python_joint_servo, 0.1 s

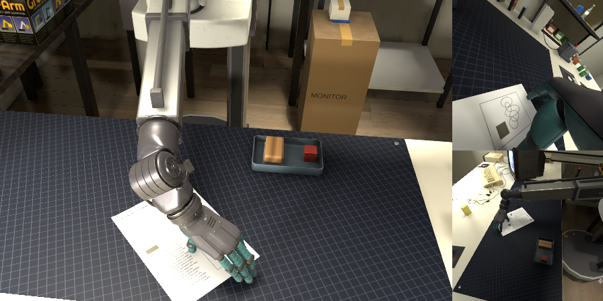R joints -8 82 285 36 -70 -76, 812 221 12, 0 -1 -100, 25 97 -1, 93, tips 15 -11 121, 21 94 122, 4 119 119, -14 116 114, -28 101 98. Torso joints 561. Camera 1291 281 725, -74 -8 -67, -11 99 0
arm.servo_j([-0.145, 1.432, 0.285, 0.625, -1.225, -1.330])
arm.gripper.move(0.093)
arm.move_thumb(0.015, -0.011, 0.121)
arm.move_index(0.021, 0.094, 0.122)
arm.move_middle(0.004, 0.119, 0.119)
arm.move_ring(-0.014, 0.116, 0.114)
arm.move_little(-0.028, 0.101, 0.098)
torso.move(0.561)

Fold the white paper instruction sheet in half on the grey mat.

arm.servo_j([-0.145, 1.428, 0.275, 0.622, -1.227, -1.339])
arm.move_thumb(0.015, -0.012, 0.121)
arm.move_index(0.021, 0.091, 0.122)
arm.move_little(-0.028, 0.101, 0.099)
